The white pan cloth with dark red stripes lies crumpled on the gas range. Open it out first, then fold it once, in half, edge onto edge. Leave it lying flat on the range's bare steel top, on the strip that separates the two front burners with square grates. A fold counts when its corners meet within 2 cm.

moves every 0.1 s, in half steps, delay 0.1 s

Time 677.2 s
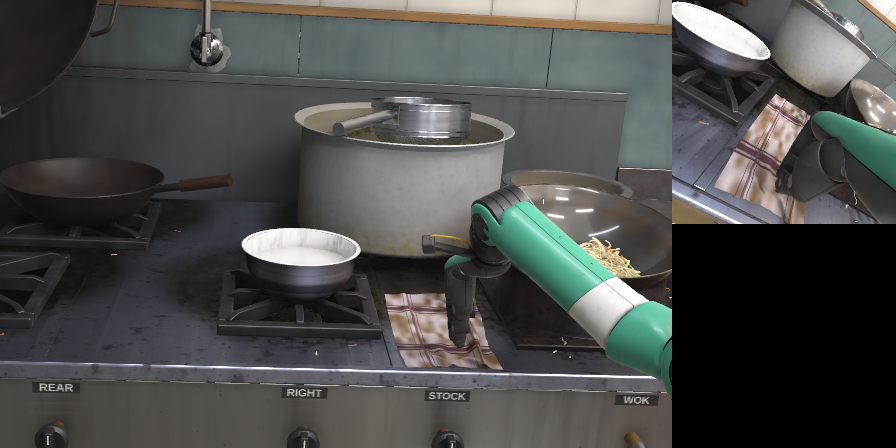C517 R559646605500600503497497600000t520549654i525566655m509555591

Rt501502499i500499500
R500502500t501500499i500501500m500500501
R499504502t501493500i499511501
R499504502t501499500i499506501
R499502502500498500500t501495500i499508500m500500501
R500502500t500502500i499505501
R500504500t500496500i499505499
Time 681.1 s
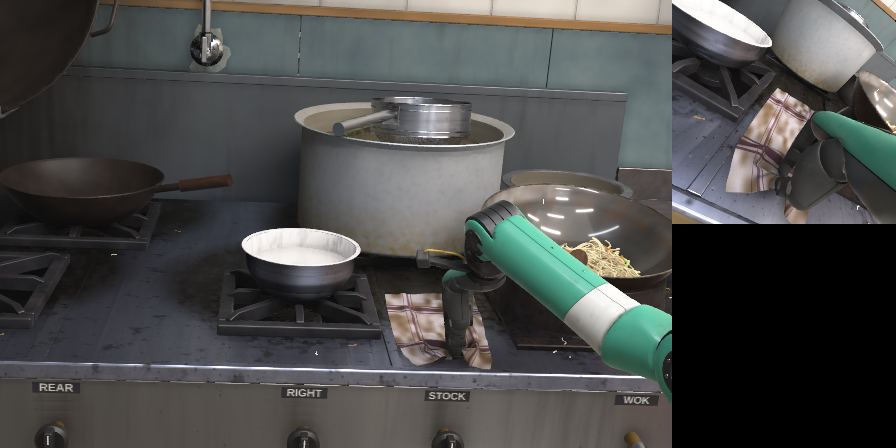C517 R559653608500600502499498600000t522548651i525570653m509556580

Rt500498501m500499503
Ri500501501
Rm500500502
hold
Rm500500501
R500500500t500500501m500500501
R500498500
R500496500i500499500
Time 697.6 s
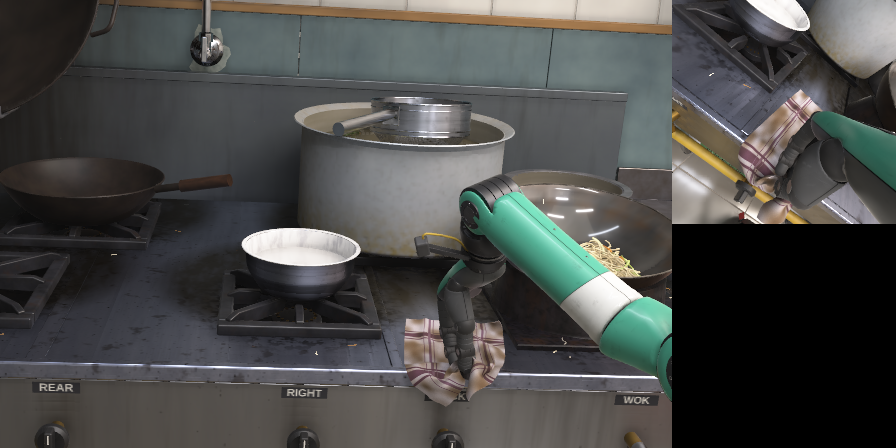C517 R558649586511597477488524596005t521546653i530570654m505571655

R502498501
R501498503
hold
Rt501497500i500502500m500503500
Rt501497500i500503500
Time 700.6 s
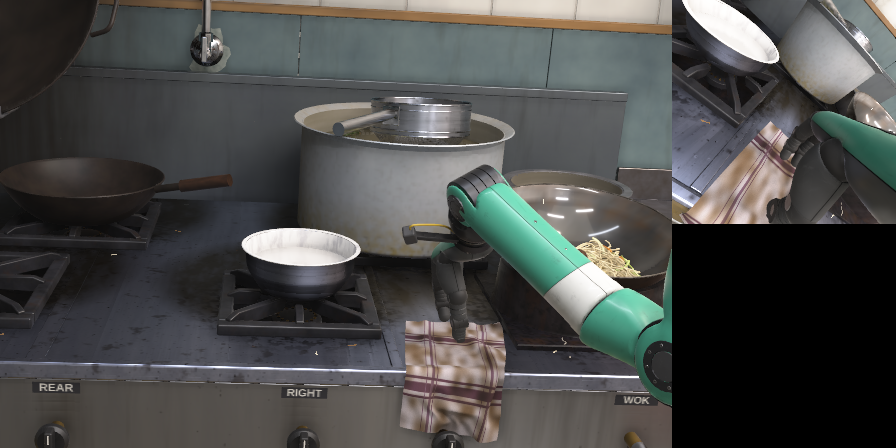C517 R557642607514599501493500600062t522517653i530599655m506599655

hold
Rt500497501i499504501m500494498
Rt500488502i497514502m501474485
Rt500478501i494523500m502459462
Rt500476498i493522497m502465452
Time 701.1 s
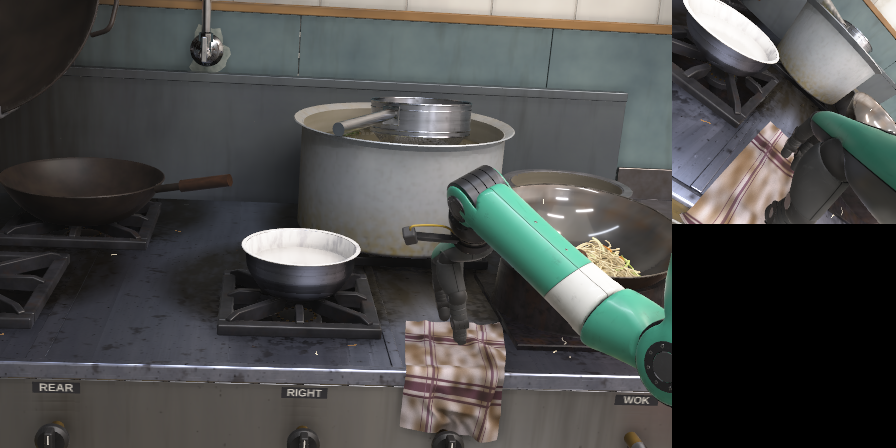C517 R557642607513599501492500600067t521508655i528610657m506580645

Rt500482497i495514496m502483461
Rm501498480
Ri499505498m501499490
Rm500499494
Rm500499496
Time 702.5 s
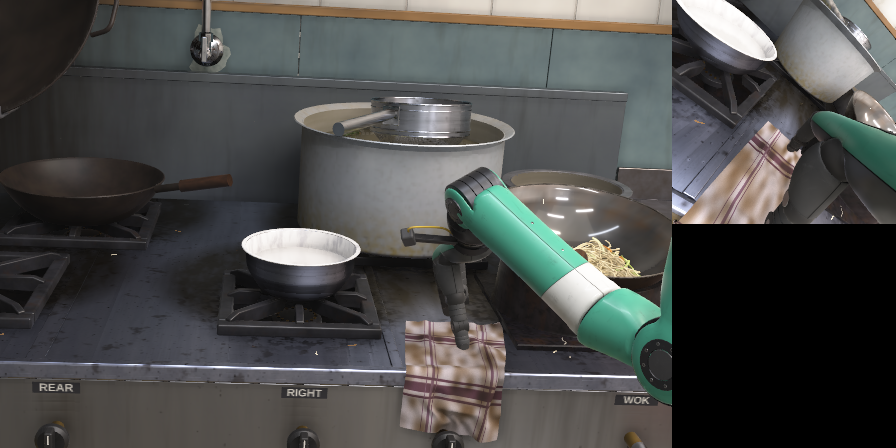C517 R558644610514599501495500600080t521489653i522623655m508554593

R508512530502510501500t500504501i500497501
R508516527502510501500t500508502i500492502m500500497
R507526520501508498500t500501500i500499500m500500501
R503534511t500506501i500494501m500500499
R500530504t500513502i501488502m500500496
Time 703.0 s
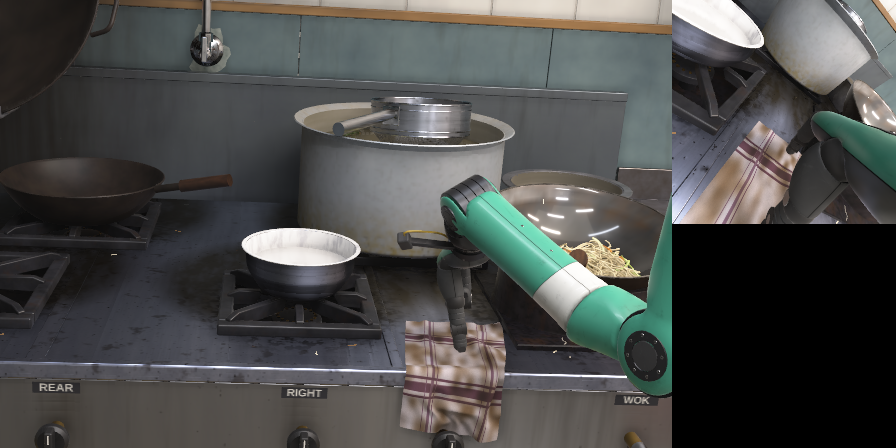C517 R560649617514599500505500600069t522497654i521618656m508554591

R501520503t500519502i501482502m500500496
R497510514502498501500t500496499i500505499m500500502
R494506527501494498500t501497499i500505499m500500501
R494506531499494497500t501503500i501500500m500500496
R494504531499494497500t502507501i501495501m500500496
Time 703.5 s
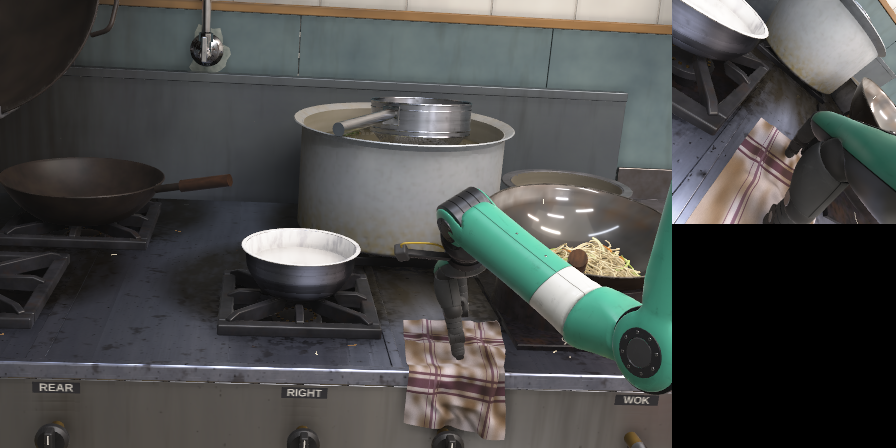C517 R560653621515599500503499600062t520501655i521613657m508554591

R493504533501494498500t501504500i500498500m500500496
R491506532501494498500t501498500i500504499m500500496
R491506532499492497500t501497500i500505499
R494506531499492497500t501497500i500505499m500500496
R495506534501494498500t501498499i500505499m500501498
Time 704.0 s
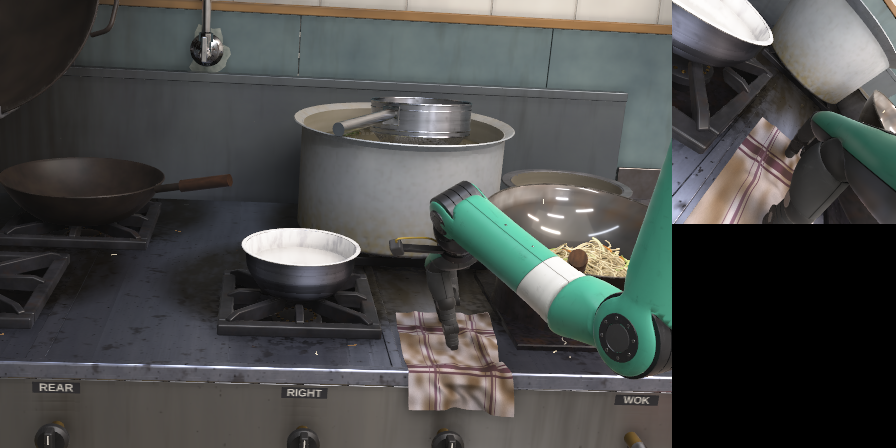C517 R557653630517598501497500600060t521503655i521611657m509554583

R495504529501494498500t501498499m500501500
R495502518501496498500i500503499m500500502
Rt501499500m500499504
R500498500m500499504
R501494498t501499500m500500504
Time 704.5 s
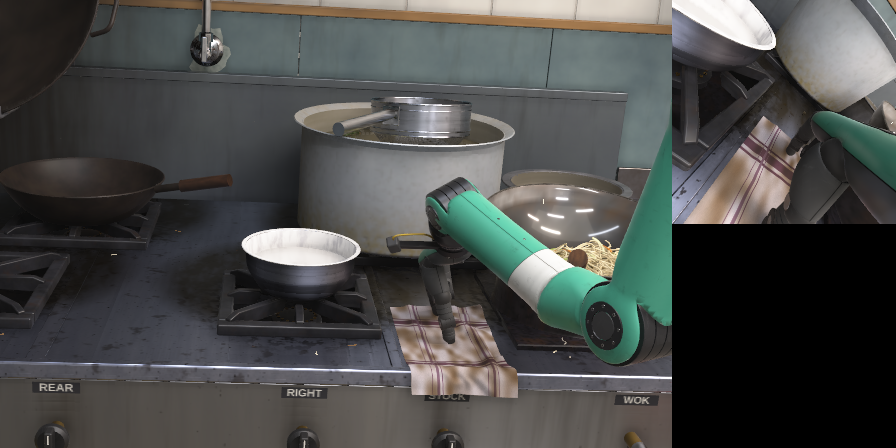C517 R556653636519598502493499600066t521499654i521616655m508555584

R501476494i500501500m500500503
R502460485m500500503
R500460475502500497500t500499500i500501500m500500503
R500472468505502496500t500500499i500499500m500500505
R502482460507502495500t500501500i500498500m500500503
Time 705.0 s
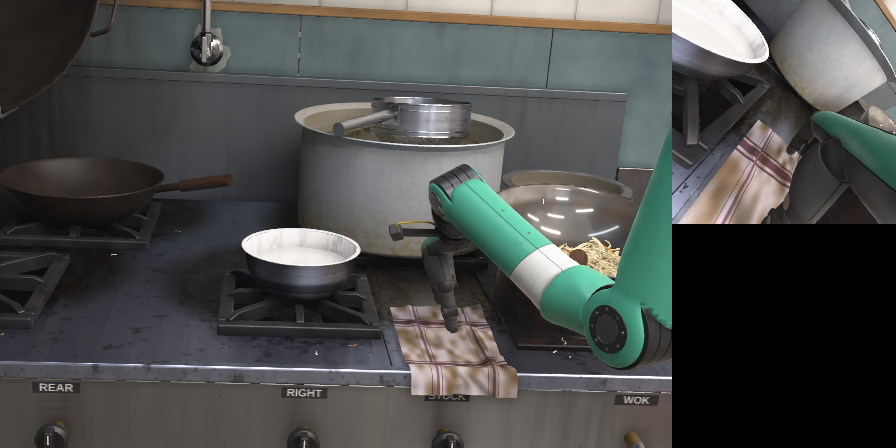C517 R557646633520598503493498600067t521499654i521618655m508554589

R502490455508502493500t500509501i501491501m500500499
R502494453509502492500t500503500i500498500m500500501
R502494453508502491500t500503500i500498500m500500501
R502492453507502492500t500510500i500492500m500500498
R502494453508500493500t500501499i500499499m500500501
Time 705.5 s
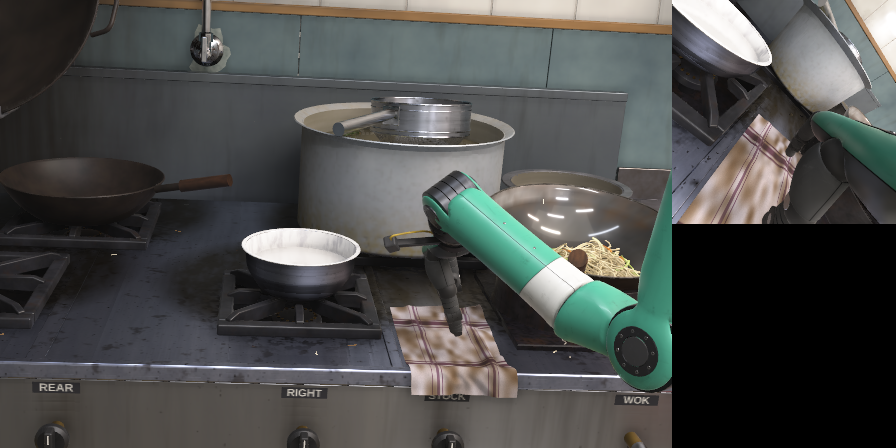C517 R557643621526596511494490599060t521503654i521613655m508554592

R502494453509500492500t500501499i500499499m500500501
R503494454509502492500t500500499i500501500
R502494455507502492500t501511500i501489500m500500498
R501494454507500492500t500504500i500495500m500500501
R502494453507500492500t500504500i500497499m500500501
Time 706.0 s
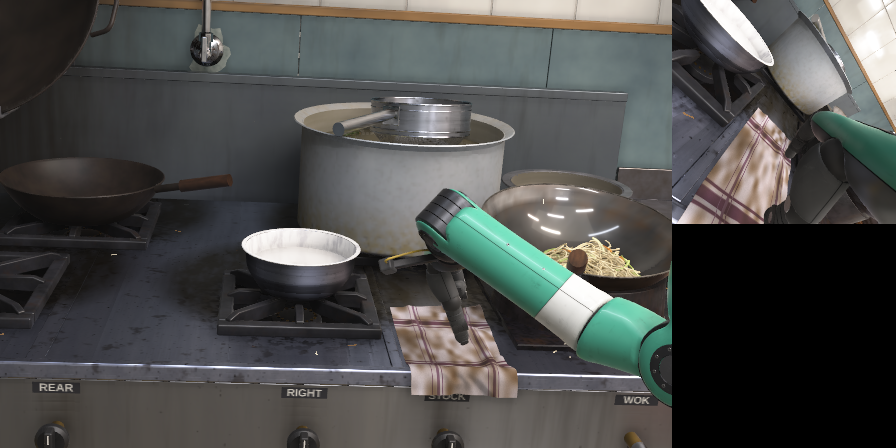C517 R558640608533593519494481598050t522510653i522606655m508554592

R502494453507500492500t500504500i500497500m500500501
R502494453508502491500t500512499i501488499m500500497
R501494457507502492500t500502500i500497500m500501500
R500498475503500495500t500508500i500492500m500500499
R499500493t499496500i499504500m500500502
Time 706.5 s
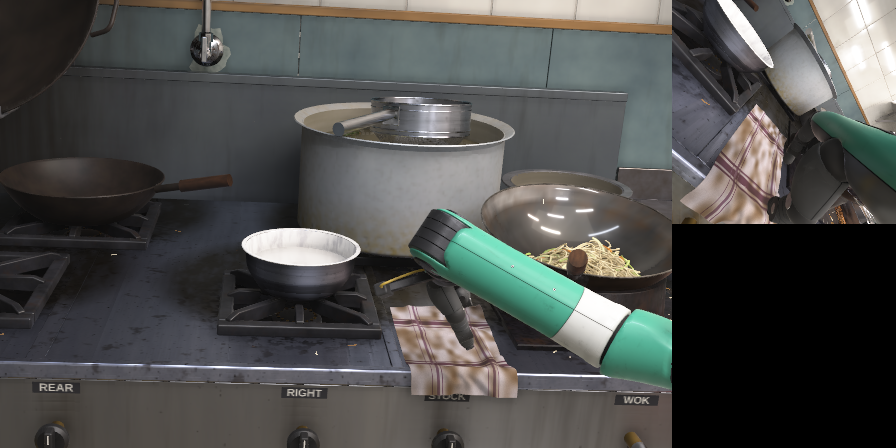C517 R559638595540588527493474596034t522521653i522595654m508554591

R500500500
Rt500495500m500500501
R501504498503500499500i500502500
R504526484515498497500t500499500
R505550471528496495500t500499500i500501500
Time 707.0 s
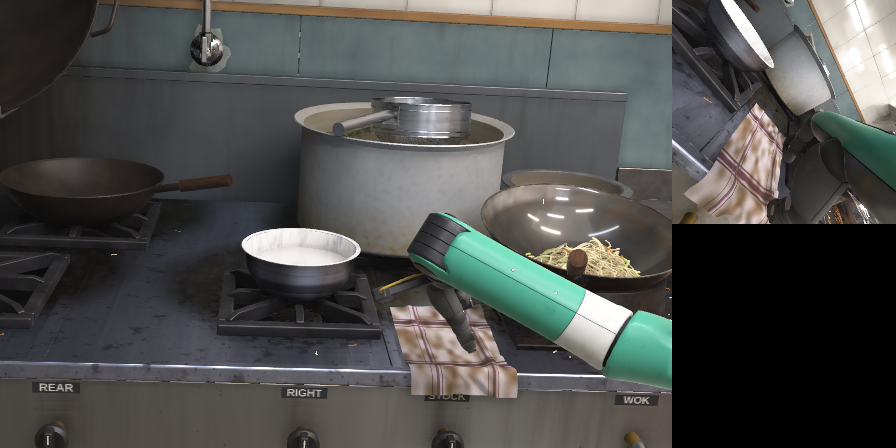C517 R559639594541587528493473596039t521517653i521599654m508554593

R506560469531494494500
R508560474527494492500
R506554485516498495500
R502546497
R499532502500500500500
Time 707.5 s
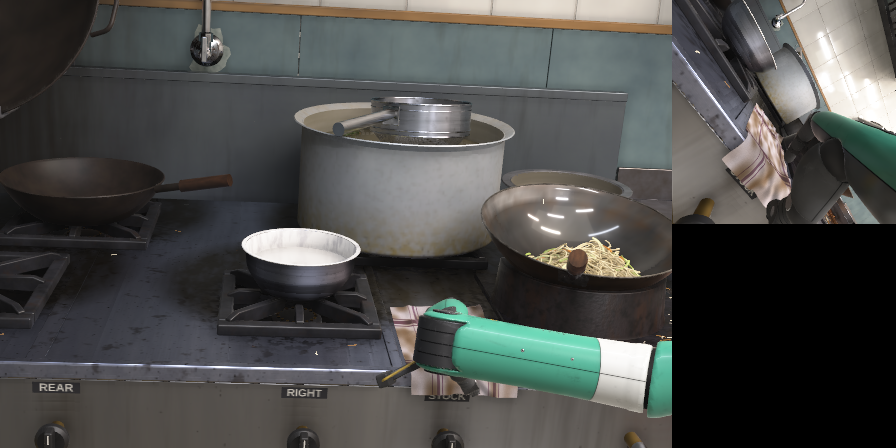C517 R561653588544575549487452586041t521516653i521600654m508554593

R501520503
R501510507
R498504512
R499500513
R499500513
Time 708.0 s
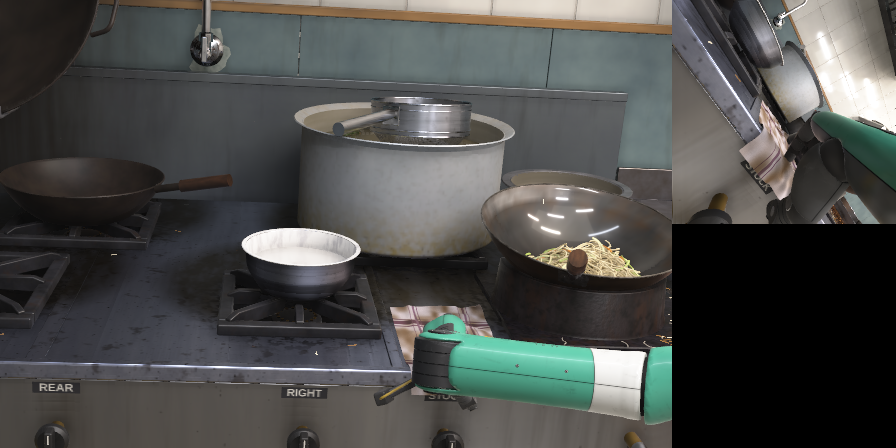C517 R560658590544575549487451586041t521516653i521600654m508554593

R498500515
R498500512
R499498506
hold
hold
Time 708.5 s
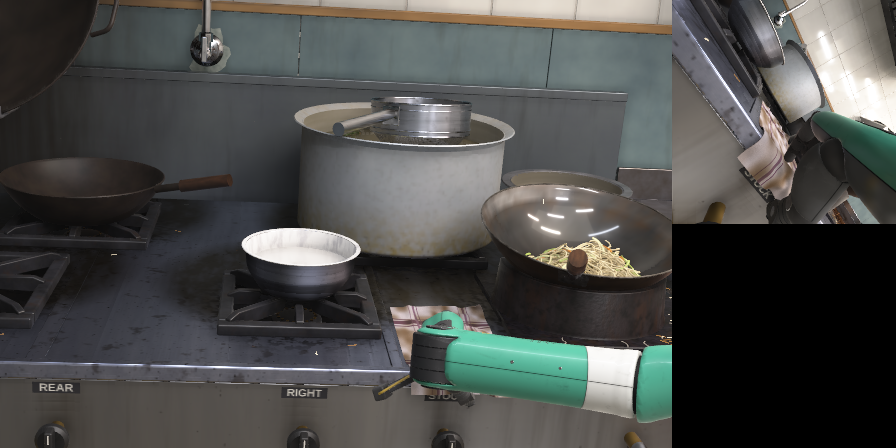C517 R560658593544576549487452587041t521516653i521600654m508554593

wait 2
R500498491
R502496485t500499500i500501500
R502494480
R501496482
R501504489
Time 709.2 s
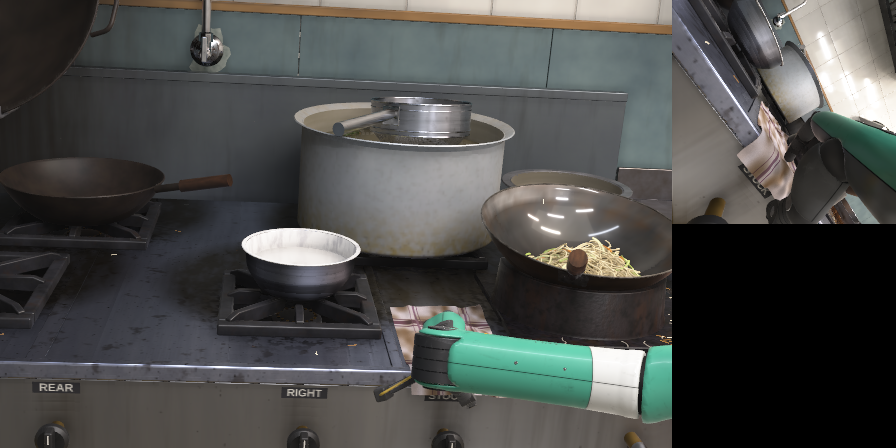C517 R560658590544575549487451586041t522516653i521600654m508554593

R501512498
R500510504
R500502509
R500500509
R499500511
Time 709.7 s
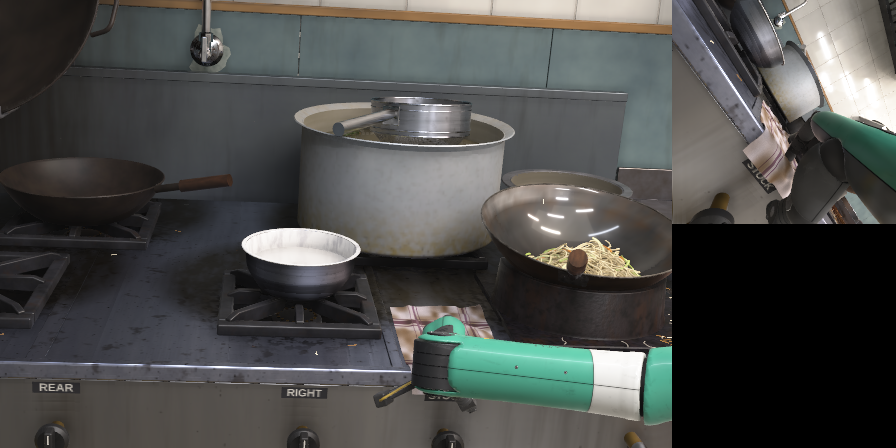C517 R560659590544575549487451586042t522515653i521601654m508554593

R499500511
R499500511i500500501
R499500511
R499500511
Ri501499500
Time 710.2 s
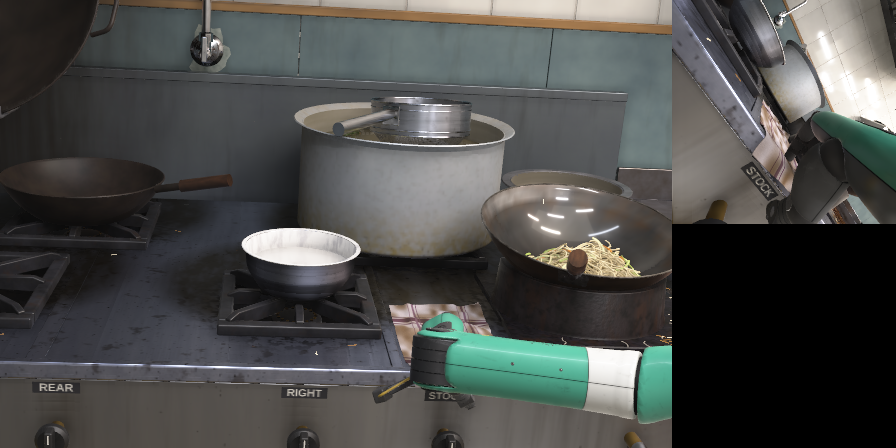C517 R560659593544575549487451586042t522515653i521602655m508554593

R501500503i501498500
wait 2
R500500500
R500498500
R500496500
R500494500t500503500i500497499
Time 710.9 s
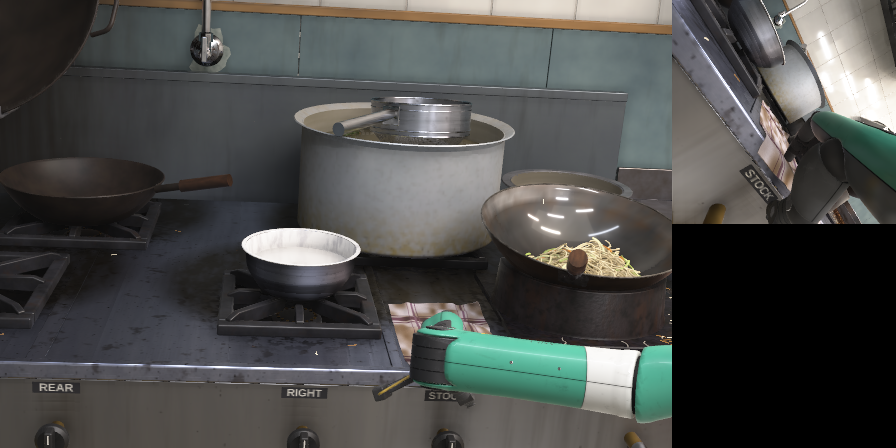C517 R560659594544575549487451586042t521515653i522601655m508554593

R500494496503500502500t500504500
R502494492510502503500t500510499i500492499m500500497
R502494492512502502500t500503500i500497500m500501500
R502494492512502502500t500505500i500494500m500500499
R502496492512502502500t500499501i500500501m500500502
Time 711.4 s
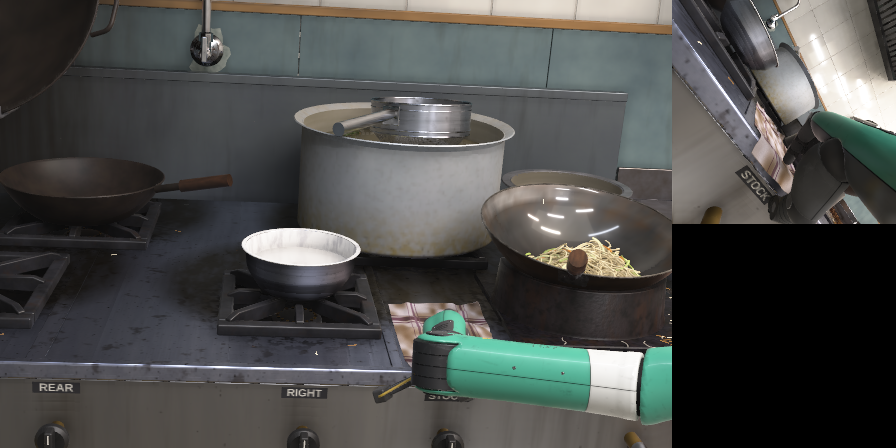C517 R560657593543573553489446583031t521523653i522594654m508554591

R502496492513502501500t500502500i500498500m500500501
R502494492512502500500t501511499i501489499m500500498
R501496494511502501500t500504500i500495500m500500501
R501496494512504502500t500503500i500497500m500500501
R499494493513504501500t500503500i500497500m500500501
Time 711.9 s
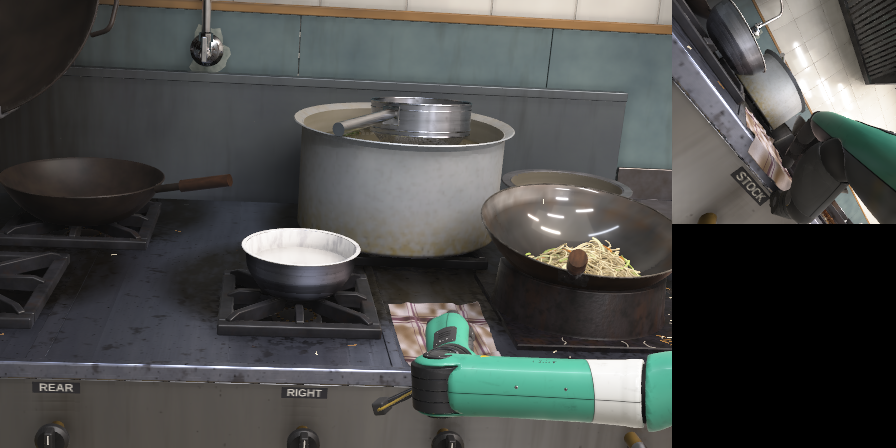C517 R561655591543567561491436577021t522529653i523586654m509554591

R502494492511502501500t501512498i502488498m500500496
R501494494508502502500t499502500i500497500m500500501
R503492495508502502500t499501501i500499501m500500501
R500490496508502502500t500501500i500500501m500500501
R501492494506502501500t501511497i502489497m500500497
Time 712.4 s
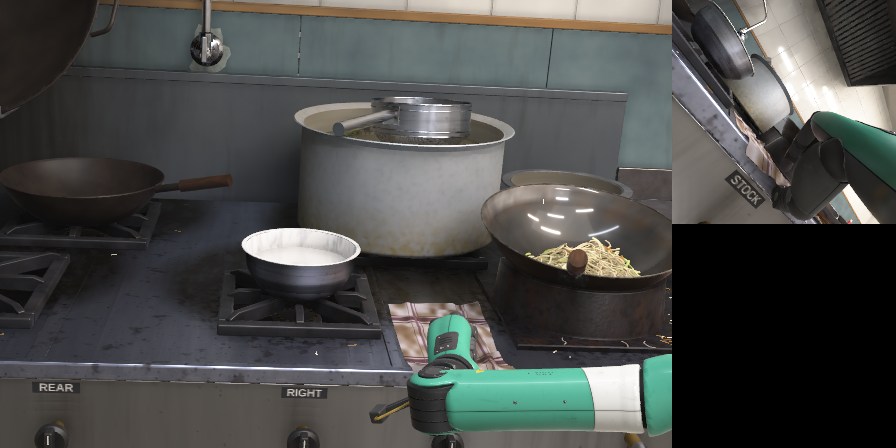C517 R561653589543561566494429570014t522534653i523582654m509554592

R501492494506500501500t500503500i500497500m500500501
R501490494508500502500t499500501i499499501
R502492497505502503500t499498502i499502502
R501494498503502502500t499502501i500499501
Rt500504499i501495499m500500499
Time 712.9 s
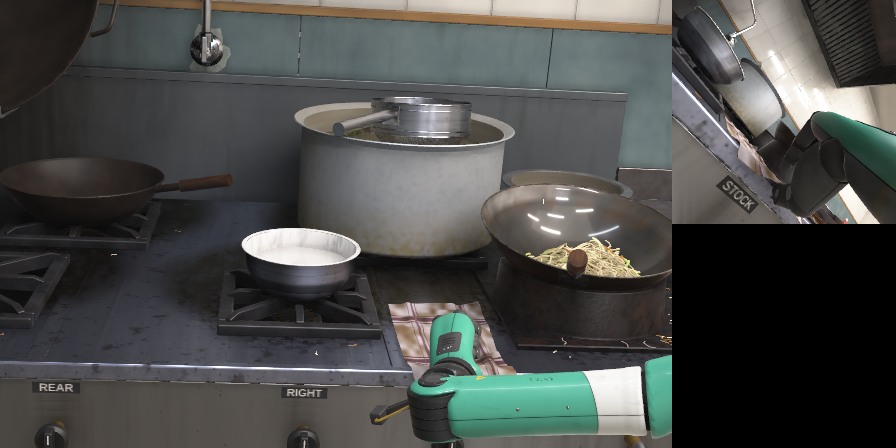C517 R562651588542558570496424565008t521538653i523577655m509554593

Rt501510497i502488497m500500496
Rt500501500i500501500m500501500
Rt500498501m500500501
Rm500500502
hold
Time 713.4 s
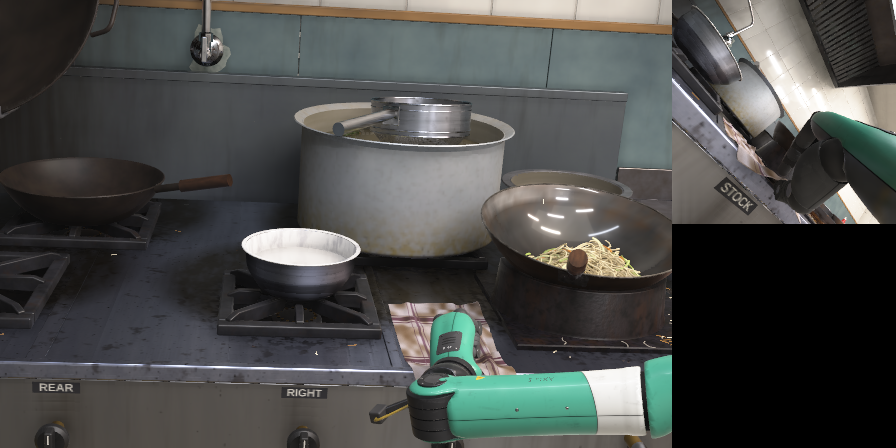C517 R562650588542557570497424565002t522542652i524574654m509555592

hold
Rt500502500i500497500
Rt500504500i501495500
hold
Rt500504500i501495500
Rt499503500i500495500
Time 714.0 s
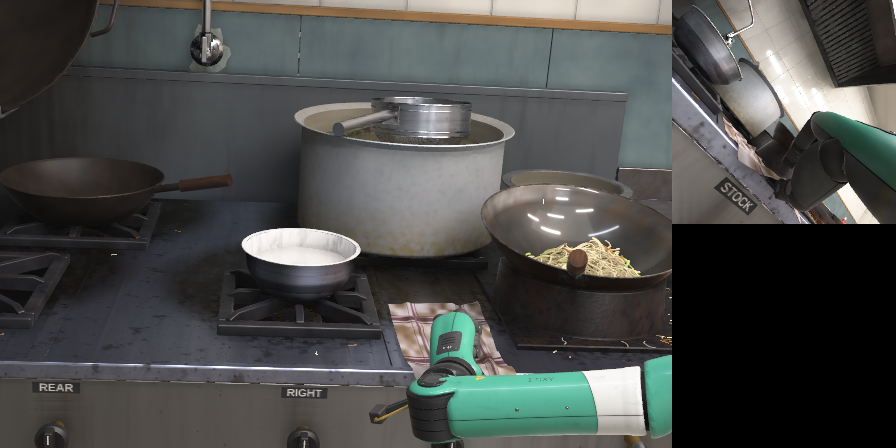C517 R562650588542557570497424565000t522544653i525572655m509554593

Rt499503500i500495500
Rt500504500i501495500
Rt500504500i501495499
Rt500505500i501494499
Rt500506500
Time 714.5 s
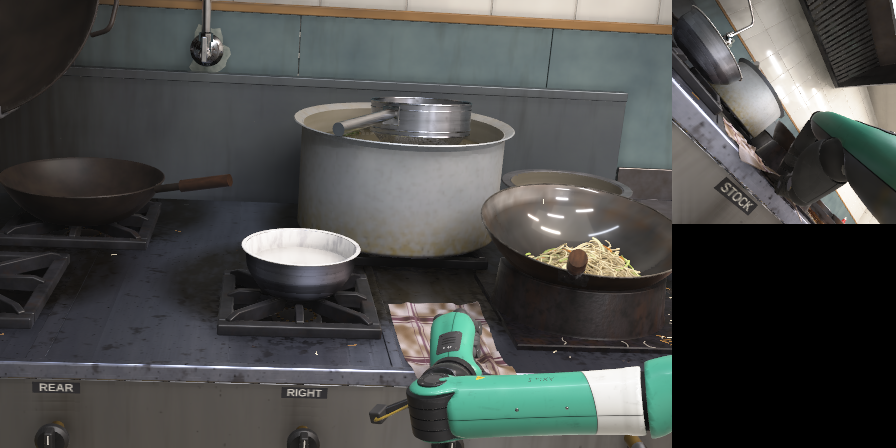C517 R562650588542557570497424565000t521547654i525567656m509554593

Rt500504499i500496499m500500499
Rt501505498i501494498m500500498
Rm500500497
Rm500500497
hold
hold
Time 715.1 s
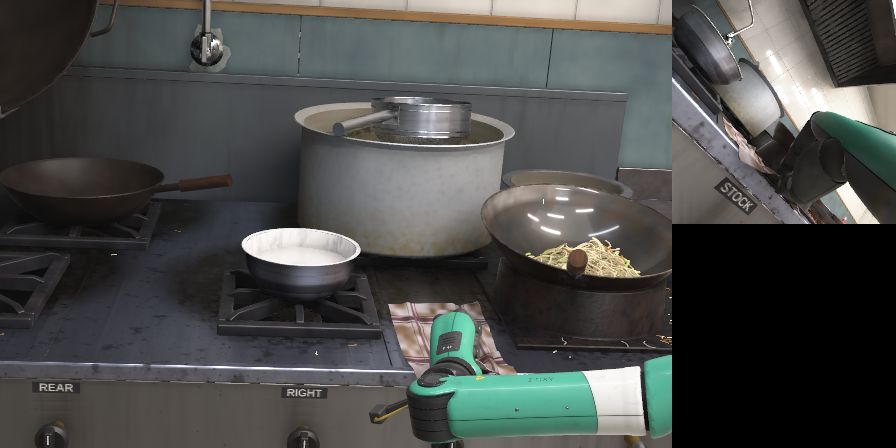C517 R562650588542557570497424565000t521548654i525567655m509554589

R498488503495500497500m500500499
R499478506489500496500
R499472511485502494500
R498470515484502496500
R496466519483500497500
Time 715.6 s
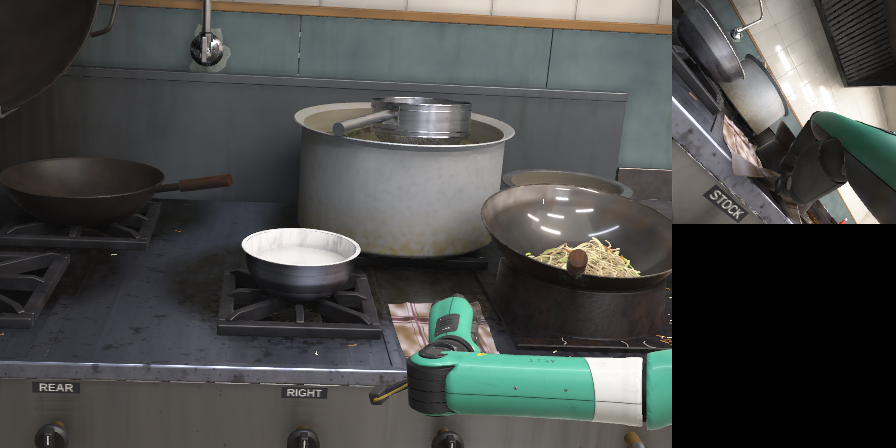C517 R561646589545562564495430571000t521548654i525567655m509554588

R498464524482500499500
R497464530480500498500
R496466535479500497500
R494470538478500499500
R494474543478500499500
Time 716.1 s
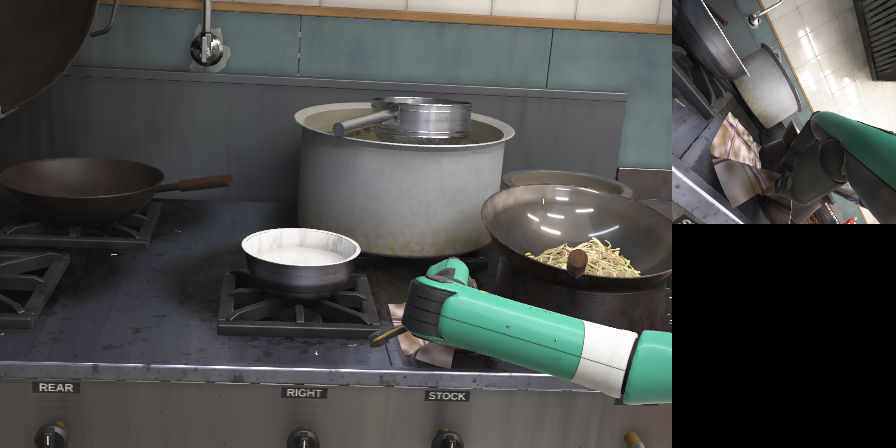C517 R561637597546573550494446584000t521548654i525567655m509554588

R494476547476500498500
R496478548476498498500
R495482550476498498500
R494488552476500498500
R494490552477500501500
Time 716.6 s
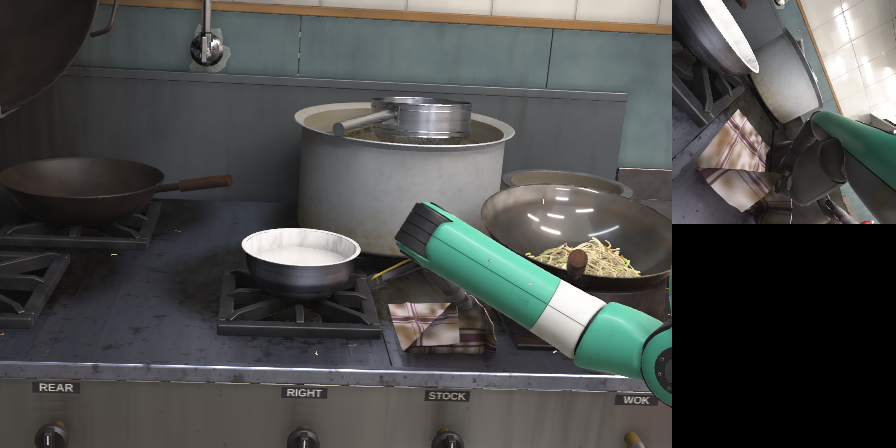C517 R559632610548582532493468594000t521548654i525567655m509554588

R496492553478500499500
R496494553476500498500
R495494550479500497500
R497496530487500499500
R500498509
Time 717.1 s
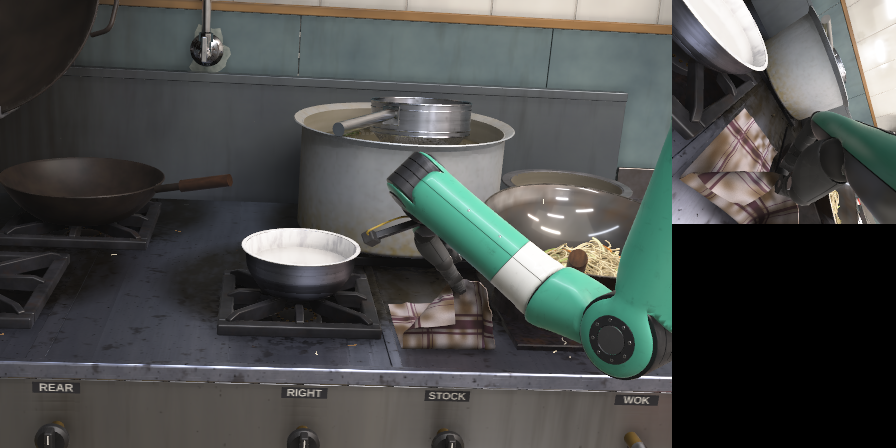C517 R558630623550586513493489599000t521548654i525567655m509554588

hold
hold
hold
hold
hold
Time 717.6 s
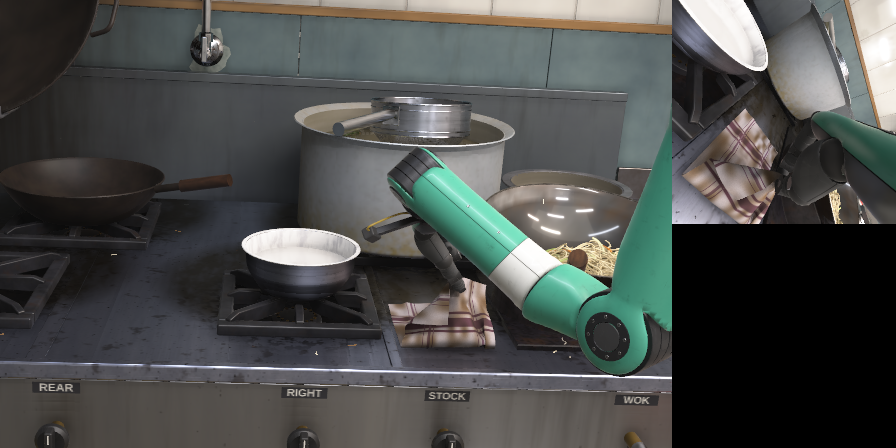C517 R558630623549586512493490599000t521548654i525567655m509554588

hold
hold
hold
hold
hold
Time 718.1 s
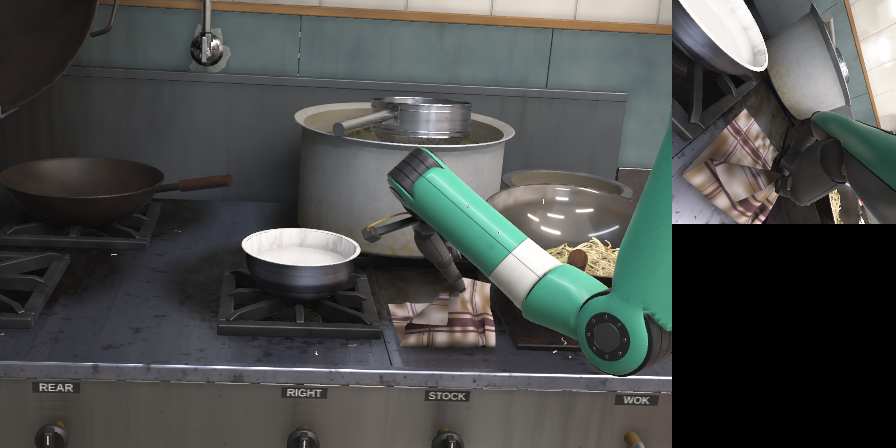C517 R558630623549586512493490599000t521548654i525567655m509554588

hold
hold
hold
hold
hold
